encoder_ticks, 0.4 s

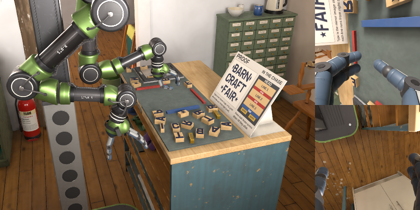R joints 10 -58 142 -1 -107 -3, 107 -226 96, 27 -3 -96, 96 -11 27, 126, tips 0 -75 146, 12 74 147, -12 74 147. L joints -2 -12 123 -3 -111 -2, 461 215 134, 64 0 -77, -76 7 -64, 20, tips 0 19 145, 12 -18 147, -12 -18 147. Torso joints 755. Base. Camera -111 -1318 876, 27 84 -47, 95 -30 -1
2159,1383,3658,2033,826,2012,126,0,-75,146,12,74,147,-12,74,147,2023,1912,3449,2016,782,2023,20,0,19,145,12,-18,147,-12,-18,147,755,0,0,2048

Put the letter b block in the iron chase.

2160,1384,3658,2033,826,2011,126,0,-75,146,12,74,147,-12,74,147,1938,1986,3370,2344,774,2442,20,0,19,145,12,-18,147,-12,-18,147,755,0,0,2048
